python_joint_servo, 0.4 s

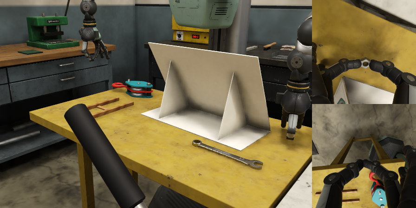R joints 105 56 -115 115 -75 2 -51, 461 -296 1004, -1 0 -100, -94 -33 1, 0, tips 0 -8 144, 23 78 145, 0 3 146, -23 77 145. L joints 91 128 -122 114 -63 -12 -69, 109 580 877, -2 -1 -100, 79 61 -3, 13, tips 0 18 129, 23 -89 139, 0 -12 130, -23 -85 142. Torso joints 828. Base. Camera 864 1139 1263, -44 -84 -32, -89 46 0
right.servo_j([1.824, 0.973, -2.000, 2.010, -1.317, 0.039, -0.896])
right.gripper.move(0.000)
right.move_thumb(0.000, -0.008, 0.144)
right.move_index(0.023, 0.078, 0.145)
right.move_middle(0.000, 0.003, 0.146)
right.move_ring(-0.023, 0.077, 0.145)
left.servo_j([1.583, 2.242, -2.121, 1.993, -1.098, -0.214, -1.209])
left.gripper.move(0.013)
left.move_thumb(0.000, 0.018, 0.129)
left.move_index(0.023, -0.089, 0.139)
left.move_middle(0.000, -0.012, 0.130)
left.move_ring(-0.023, -0.085, 0.142)
torso.move(0.828)
base.move(0.000, 0.000, 0.000)

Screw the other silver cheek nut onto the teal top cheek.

right.servo_j([1.822, 0.971, -2.001, 2.006, -1.315, 0.038, -0.897])
right.move_thumb(0.000, 0.009, 0.135)
right.move_middle(0.000, -0.024, 0.129)
right.move_ring(-0.023, 0.077, 0.146)
left.servo_j([1.571, 2.203, -2.001, 1.947, -1.188, -0.141, -1.196])
left.gripper.move(0.000)
left.move_thumb(0.000, 0.015, 0.128)
left.move_index(0.023, -0.084, 0.143)
left.move_middle(0.000, -0.007, 0.128)
left.move_ring(-0.023, -0.083, 0.143)
torso.move(0.829)
